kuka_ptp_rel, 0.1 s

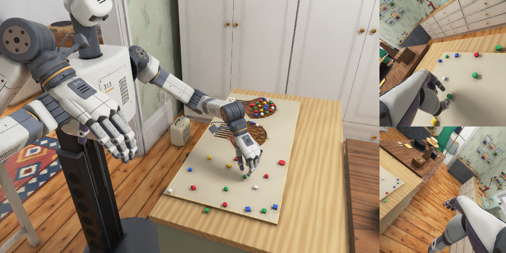R joints 121 83 -70 113 -85 103 -149, 400 -400 442, 0 0 -100, 100 0 0, 96, tips 15 -12 123, 21 106 124, 4 106 125, -13 107 122, -28 104 102. L joints 42 27 -45 99 42 -73 12, 583 83 49, 0 0 -100, -82 57 0, 11, tips 15 -29 124, 15 -66 125, 6 -44 74, -10 -40 66, -21 -39 60. Torso joints 723. Base. Camera 738 -768 759, -34 78 -52, 92 38 -4

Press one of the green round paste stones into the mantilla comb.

L: PTP_REL {A1 -0.25, A2 -0.01, A3 -0.08, A4 -0.22, A5 -0.15, A6 0.40, A7 -0.12}
L: GRIP(11.3)
